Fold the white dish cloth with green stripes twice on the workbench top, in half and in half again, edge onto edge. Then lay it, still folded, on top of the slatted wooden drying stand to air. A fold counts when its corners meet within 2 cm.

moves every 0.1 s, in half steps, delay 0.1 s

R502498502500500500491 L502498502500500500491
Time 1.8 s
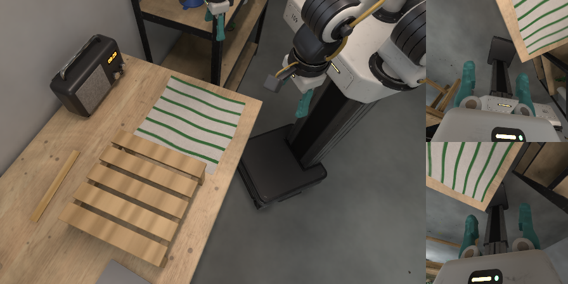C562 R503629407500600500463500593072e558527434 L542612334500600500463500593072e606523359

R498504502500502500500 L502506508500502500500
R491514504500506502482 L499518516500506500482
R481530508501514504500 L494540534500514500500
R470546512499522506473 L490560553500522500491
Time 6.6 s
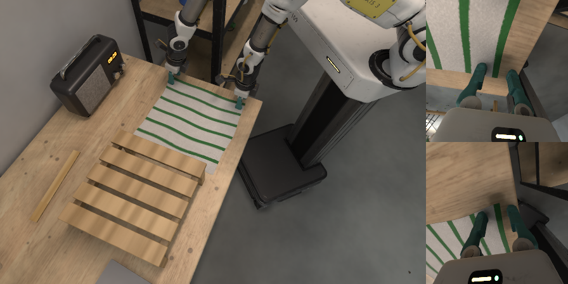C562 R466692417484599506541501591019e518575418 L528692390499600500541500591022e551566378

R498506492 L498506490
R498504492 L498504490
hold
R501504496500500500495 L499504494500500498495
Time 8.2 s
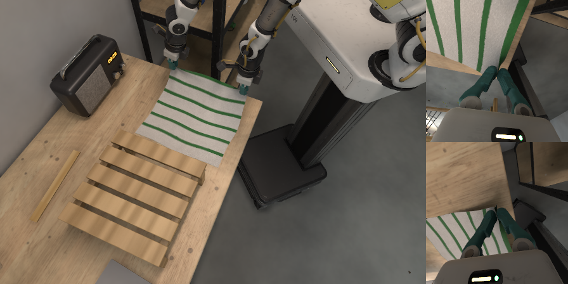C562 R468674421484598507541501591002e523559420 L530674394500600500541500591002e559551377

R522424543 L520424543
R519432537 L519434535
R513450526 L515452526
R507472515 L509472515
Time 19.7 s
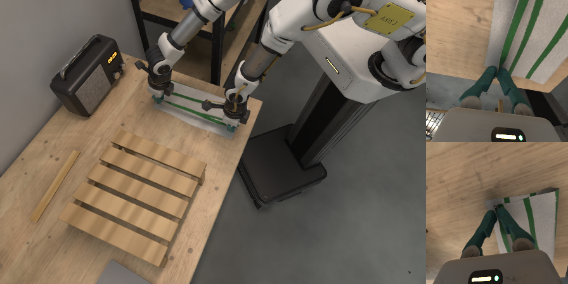C562 R456686387485598508541499591002e523587406 L518686359500600500542500591002e550563353

R502498502
hold
hold
hold
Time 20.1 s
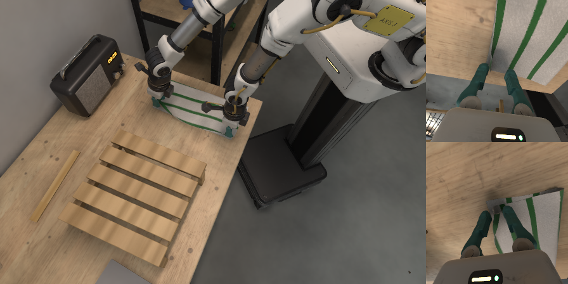C562 R456687387484598508541500591030e523587406 L518687359500600500542500591030e550563353

L502498502
hold
hold
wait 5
R504482501 L502484500
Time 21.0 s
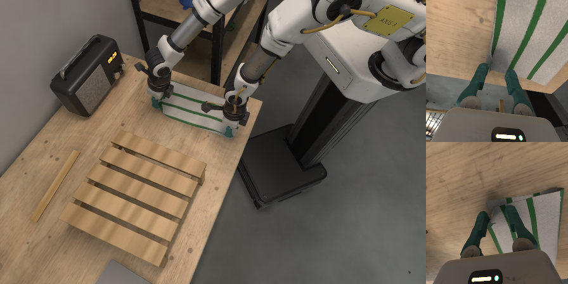C562 R456687387484598508541500591030e523587406 L518687359500600500542500591030e550563353

R506464501 L502466500
R510446500500496500500 L503446495
R511440502500490498500 L506438487
R509452504500480498500 L507446474
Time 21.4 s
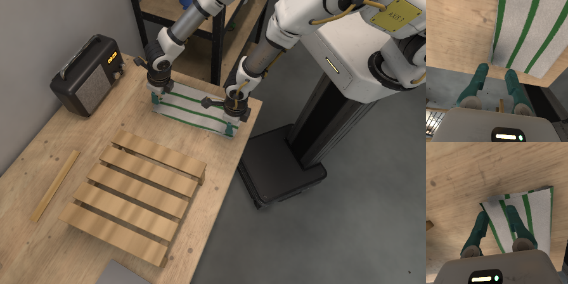C562 R457678387484599507538500592030e524578406 L518677357500600500542500591030e554556352

R505472507499472496500 L509462462
R502488510501466494500 L509478451
R502494510501462494500 L511486449
R503498514499462496500 L513488449
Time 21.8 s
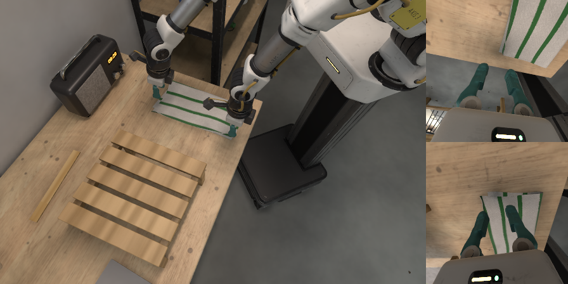C562 R458674389486599504516499599030e523574409 L520672348500600500542500591030e559551346

R505498513499462496510 L513486449
R503496514499462494500 L512486447
R503498514501460494500 L512486447
R502498512501462494500 L512488447
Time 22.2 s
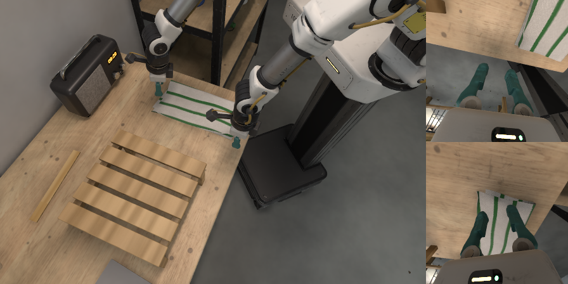C562 R458674391489599500489499599040e521573414 L522669338500600500542500591030e562550340

R504498511499462496500 L511488449
R505498513499462496500 L510488447
R503500516499462494500 L513488449
R503504514501462494500 L512490447
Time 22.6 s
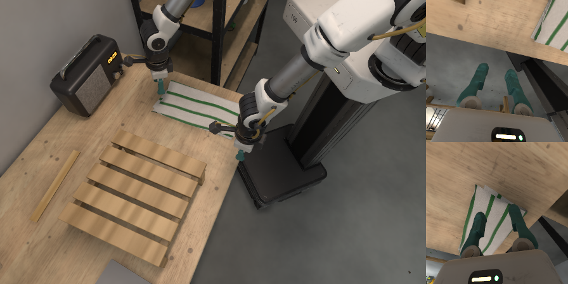C562 R458674393493600497463500593040e518573418 L524667327500600500542500591030e566549334

R503506514499460494500 L510494447
R503508514499460496500 L510498447
R505510513499462496500 L513500449
R504512511501462494500 L513500449
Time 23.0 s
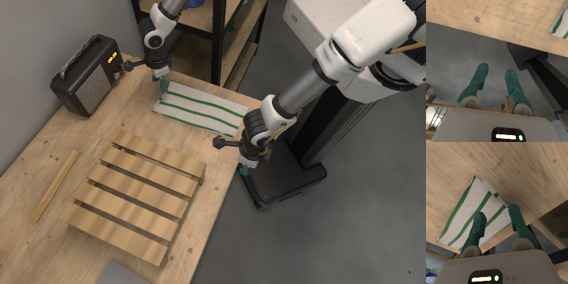C562 R458676396498600496439502579040e516575422 L526667316500600500542500591030e569550328

R503512514501462494500 L513500449
R503510514499462496500 L510498447
R503510516499462496500 L511498449
R505510513499462496500 L511500451
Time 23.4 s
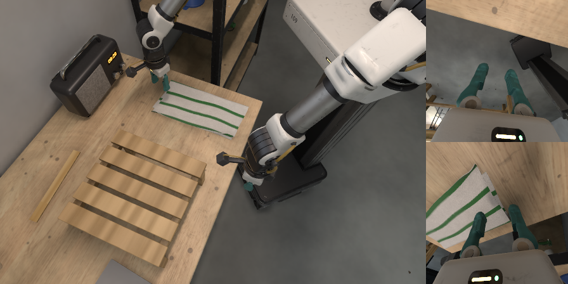C562 R458679398503600496420504559040e515578425 L528667305500600500542500591030e572552323

R504510511499466496500 L512500455
R504508509499474496500 L509498464
R502504508500482498500 L506498477
L504500489
